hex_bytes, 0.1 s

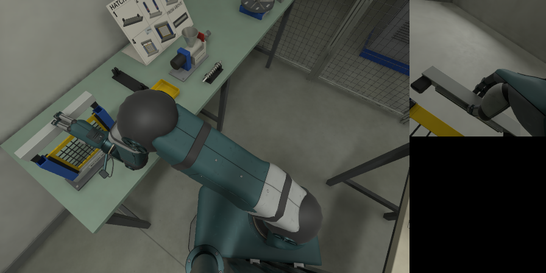R -429 529 299, -91 19 38, -16 -98 11, 25, tips 15 26 124, 22 66 125, 4 67 125. Base. Camera 799, 0 90 44, 100 0 0

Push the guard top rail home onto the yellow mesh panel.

8117F87EB8017F37F3E50800800800800800800800800800800800800
